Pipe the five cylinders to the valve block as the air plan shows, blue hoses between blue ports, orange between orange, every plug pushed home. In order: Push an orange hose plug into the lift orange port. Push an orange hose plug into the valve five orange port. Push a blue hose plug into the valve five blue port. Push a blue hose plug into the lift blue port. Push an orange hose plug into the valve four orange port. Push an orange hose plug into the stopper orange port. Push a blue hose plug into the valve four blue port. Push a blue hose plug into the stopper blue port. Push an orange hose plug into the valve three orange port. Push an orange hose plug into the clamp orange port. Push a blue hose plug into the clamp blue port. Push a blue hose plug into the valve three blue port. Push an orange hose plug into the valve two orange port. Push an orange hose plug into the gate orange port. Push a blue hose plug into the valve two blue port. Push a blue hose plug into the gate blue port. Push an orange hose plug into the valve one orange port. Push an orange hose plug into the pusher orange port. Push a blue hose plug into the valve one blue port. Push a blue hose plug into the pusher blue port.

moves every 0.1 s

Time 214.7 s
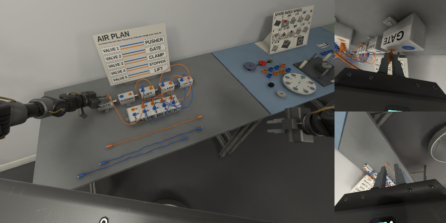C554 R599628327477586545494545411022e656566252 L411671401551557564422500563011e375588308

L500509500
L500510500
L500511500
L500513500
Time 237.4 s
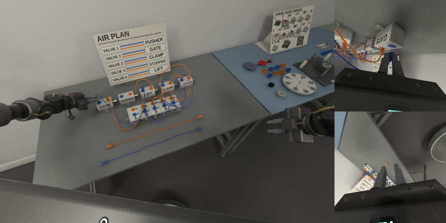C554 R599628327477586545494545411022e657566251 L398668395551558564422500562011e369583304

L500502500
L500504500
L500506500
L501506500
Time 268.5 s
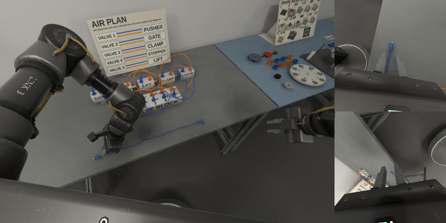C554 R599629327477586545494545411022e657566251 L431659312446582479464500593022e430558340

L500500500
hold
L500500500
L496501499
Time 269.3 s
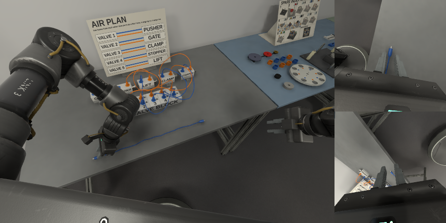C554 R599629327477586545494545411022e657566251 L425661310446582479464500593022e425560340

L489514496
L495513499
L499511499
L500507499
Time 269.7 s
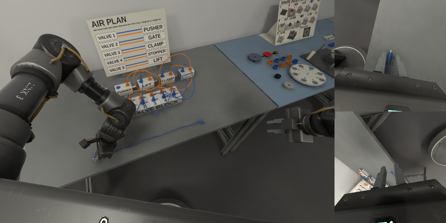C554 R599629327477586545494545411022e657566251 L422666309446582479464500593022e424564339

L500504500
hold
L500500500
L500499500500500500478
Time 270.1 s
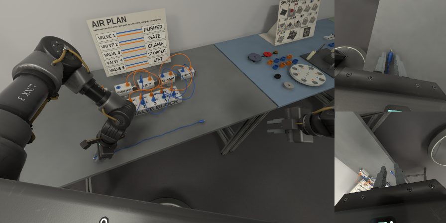C554 R599629327477586545494545411022e657566251 L422667309447582479464500593022e424564339

hold
L500500500
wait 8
L500501500
hold
hold
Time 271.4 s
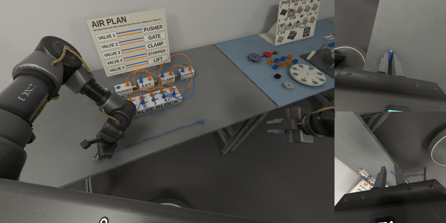C554 R599629327477586545494545411022e657566251 L422667309446582479464500593011e424564339

L500485502
L503470506501500498500
L510458521505498487500
L518457535509496475500
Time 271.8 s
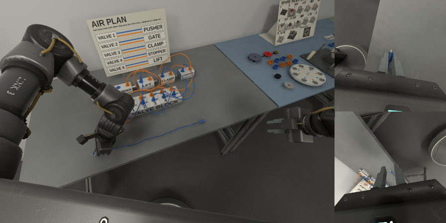C554 R599629327477586545494545411022e656566251 L424658312451585481464500593011e419555339

L524463548513495466500e414453472
L528473555516496463500e409483461
L529480561517495462500e412505454
L529483564518495462500
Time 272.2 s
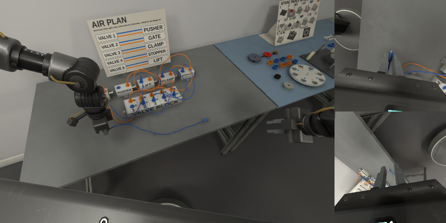C554 R599629327477586545494545411022e657566251 L435646333497600498458501591011e386544326

L530485566519495461500
L531487566521495461500
L529492564521495461500
L526498562521494462500e481540477
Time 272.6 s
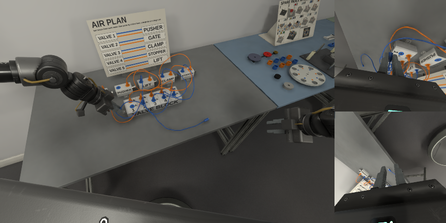C554 R599629327477586545494545411022e657566252 L447641359546586524453501588011e368555311

L520512552519495468500e495542489
L514525539515496476500
L508531522509498486500
L503527509
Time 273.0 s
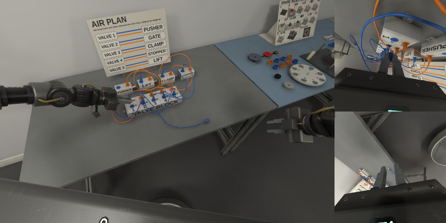C554 R599629327477586545494545411022e657566251 L453647375569559541449501586011e368570309

L501517501
hold
hold
hold
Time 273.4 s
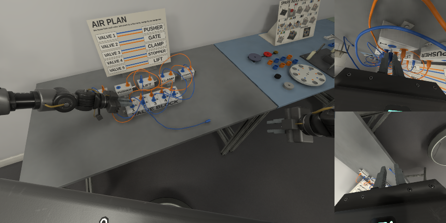C554 R599629327477586545494545411022e657566251 L453652375570558542448500586011e370573310

hold
hold
hold
hold
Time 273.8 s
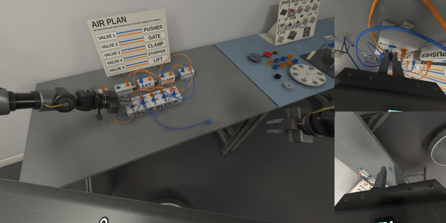C554 R599629327477586545494545411022e657566251 L453652375570558542448500586011e370573310

hold
L500502500
L500505500
L500506500
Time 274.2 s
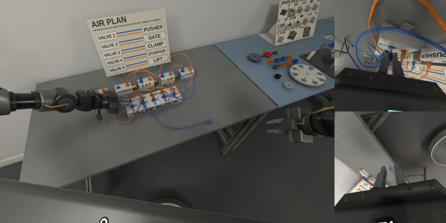C554 R599629327477586545494545411022e657566251 L453653375570558542448500586011e370574310

L501506500
L501506500
L500507500
L500507500
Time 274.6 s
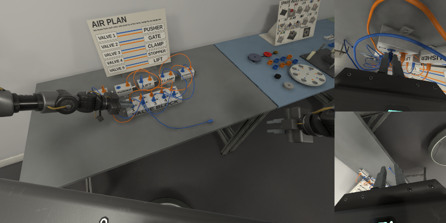C554 R599629327477586545494545411022e657566252 L453655376570558542448500586011e371575310

L500509500
L500510500
L500512500
L500512500
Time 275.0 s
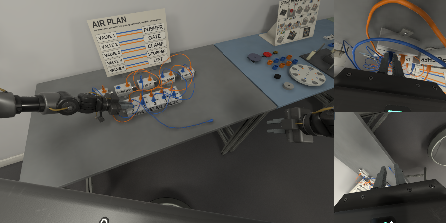C554 R599629327477586545494545411022e657566252 L453656376570557542448500586011e371577310

L500512500
L500501500499500501500
hold
hold
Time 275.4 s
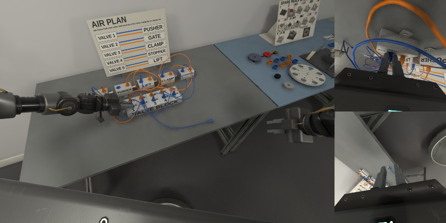C554 R599629327477586545494545411022e657566251 L453656375570557542448500586011e371576310

hold
hold
hold
L500500500500500501500
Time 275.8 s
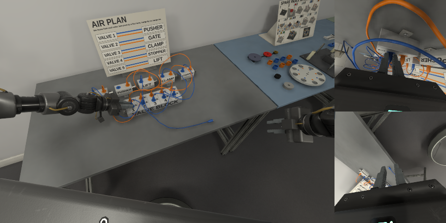C554 R599629327477586545494545411022e657566252 L453656376570557542448500586011e371576310

L500499500
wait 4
L500498500
hold
hold
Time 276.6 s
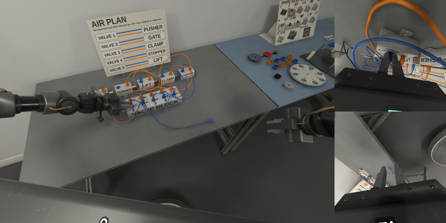C554 R599629327477586545494545411022e657566251 L453656375570558542448500586011e371576310

L500498500500500500514
L500498500500500500511
L499499499
hold
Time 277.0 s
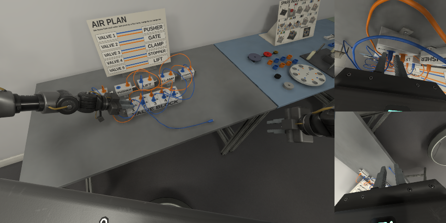C554 R599629327477586545494545411022e657566252 L453655376570558542448500586022e371576310

L496497497
L489491493
L480479487
L473466480
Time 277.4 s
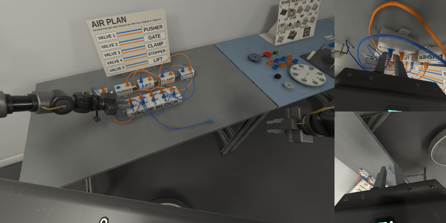C554 R599629327477586545494545411022e656566251 L449652373569558542448500586022e367573306

L479455478505505503500
L495451479513513509500
L515453483520521514500e491472494
L529460486525527518500
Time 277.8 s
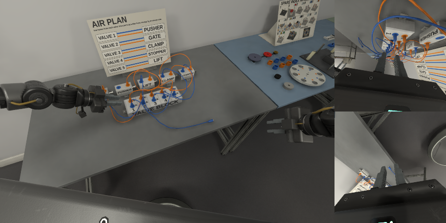C554 R599628327477586545494545411022e657566252 L446634365569559541462482591022e359562298

L538468489527529519500
L542474490528530518500
L545479491528530518500
L547483491527530517500e526485532
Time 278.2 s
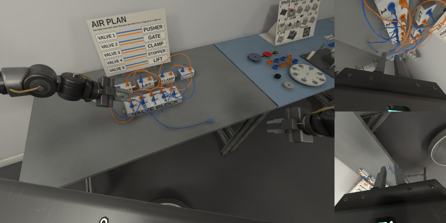C554 R599628327477586545494545411022e657566251 L462623361569562536508444582022e363556306

L549487492527530517500
L550491493528530516500
L551496493528530516500
L550499493528530515500
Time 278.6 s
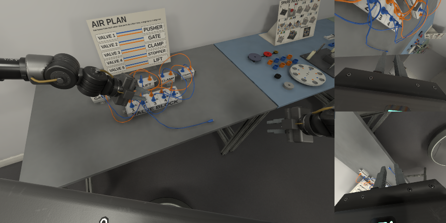C554 R599629327477586545494545411022e656566251 L479619358569565532546427550022e376552319

L551502494528530515500e547494533
L551506494528530515500e551494531
L551510494527530514500e552498528
L550515494527530513500e552502524
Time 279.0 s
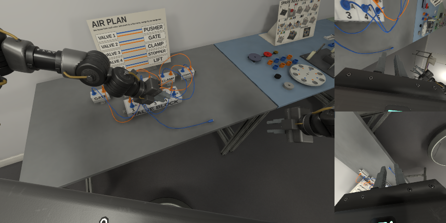C554 R599629327477586545494545411022e657566251 L499621356568568529571430497022e396550332

L550519495527530513500
L548524496527530513500
L548528496527530512500
L546533496527529511500
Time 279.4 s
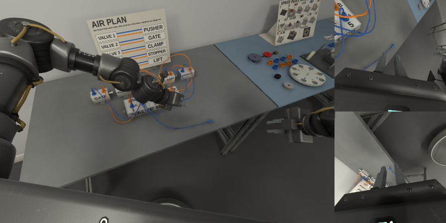C554 R599629327477586545494545411022e657566251 L521630354567570526567458439022e418554339

L545538497526528511500e556518506
L543543499525527511500e558520502
L540544500521523509500e553523498
L534544501515516506500e545528494
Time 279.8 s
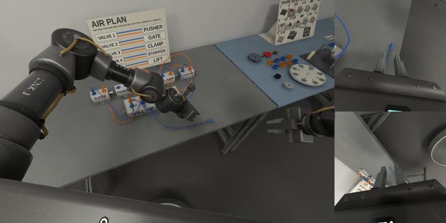C554 R599629327477586545494545411022e656566251 L539646354566571525542492410022e440561340

L526537502508508503500
L519527503
L511516503
hold
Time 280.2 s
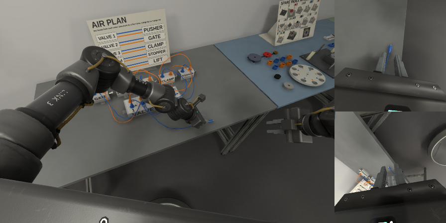C554 R599629327477586545494545411022e656566251 L548659354566571525535500407022e451571338

hold
hold
L500500500
L501500501
L508502503
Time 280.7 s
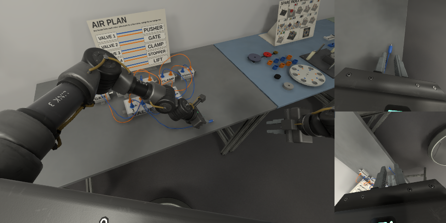C554 R599629327477586545494545411022e657566251 L548659355566571525536500407022e451571337

L515504506
L520509507
L519512507
L514514504
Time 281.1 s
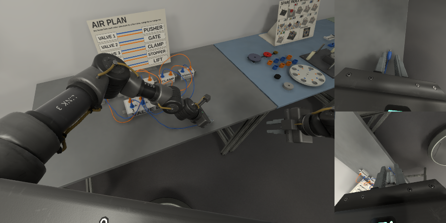C554 R599629327477586545494545411022e656566251 L555662357566571525536500407022e458575335

L507514503
L501513501
L500509500
hold
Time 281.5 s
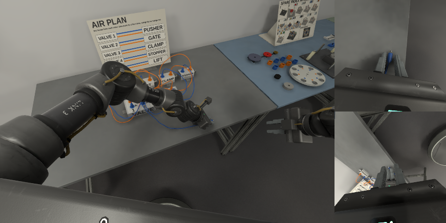C554 R599629327477586545494545411022e657566251 L557667358566571525536500407022e461579333

L500501500
hold
L499500501500500500478
hold
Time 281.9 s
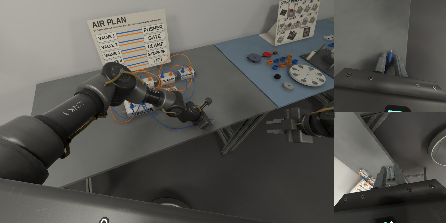C554 R599629327477586545494545411022e656566251 L557668358566571525536500407018e461580333

L500500500
hold
hold
hold
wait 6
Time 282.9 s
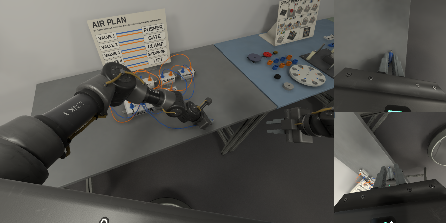C554 R599629327477586545494545411022e656566251 L557668358566571525536500407011e461580333

L497485498
L492468497499498499500
L482452495494491496500
L472449492486482492500e458470515
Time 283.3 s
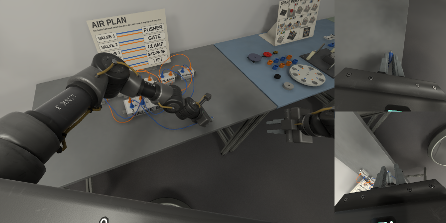C554 R599629327477586545494545411022e656566251 L553657357566570526540497409011e455572336

L465450493480473489500
L460455495476468486500
L458462499475466485500
L456467501474465484500
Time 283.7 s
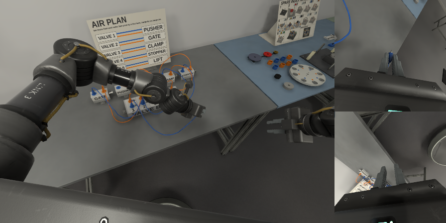C554 R599629327477586545494545411022e657566251 L539639355566567533568463437011e434565340

L454471504474464484500e450497496
L452475505475464483500e451495494
L452479508476464483500
L451482510476464483500
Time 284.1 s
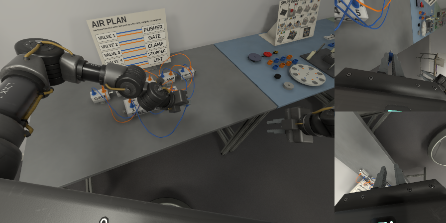C554 R599629327477586545494545411022e657566251 L520628356563565542574433491011e415564337

L450484513476463483500
L449487515477463482500e460493487
L448490517478463482500
L447492518479462481500
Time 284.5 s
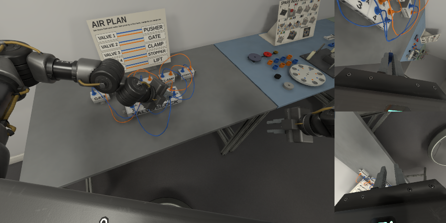C554 R599629327477586545494545411022e657566251 L500622362556565552546424546011e399562332

L447494520480462481500
L448496522481462481500
L448499524482462480500e473494484
L449502526483461480500
